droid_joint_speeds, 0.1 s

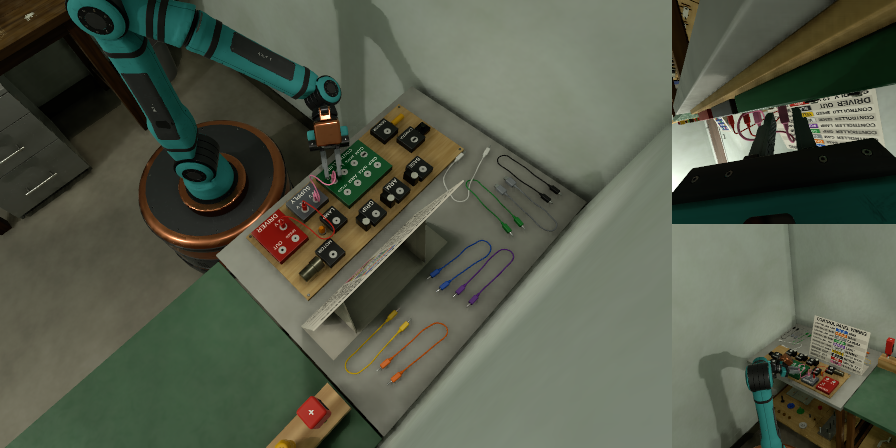R joints -57 -3 133 -77 72 127, 499 296 43, 83 -42 -36, 45 90 0, 24. Camera 1059 23 1019, -39 18 -90, 55 84 -7

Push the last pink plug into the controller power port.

[0.01, 0.00, 0.00, -0.01, -0.01, 0.00, 0.78]
